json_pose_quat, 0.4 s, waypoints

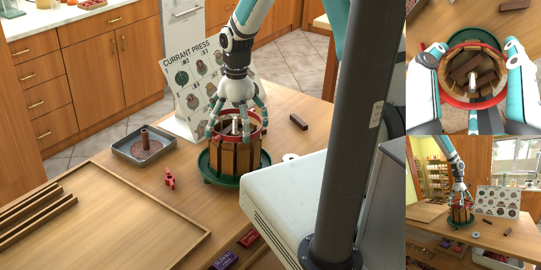R 551 21 185, 0 0 -100, -88 -48 0, 147, tips 0 -82 147, 89 -29 145, 48 65 147, -48 66 147, -89 -29 145. Base. Camera -372 504 847, 77 -32 -56, -40 -92 -3
{"arm": {"position": [0.551, 0.021, 0.185], "rotation": [0.000, -0.859, 0.511, -0.001], "gripper": 0.147, "thumb": [0.000, -0.082, 0.147], "index": [0.089, -0.029, 0.145], "middle": [0.048, 0.065, 0.147], "ring": [-0.048, 0.066, 0.147], "little": [-0.089, -0.029, 0.145]}, "base": [0.000, 0.000, 0.000]}

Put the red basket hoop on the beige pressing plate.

{"arm": {"position": [0.551, 0.022, 0.176], "gripper": 0.132, "thumb": [0.000, -0.070, 0.149], "index": [0.090, -0.029, 0.145], "middle": [0.040, 0.057, 0.149], "ring": [-0.041, 0.057, 0.149]}}
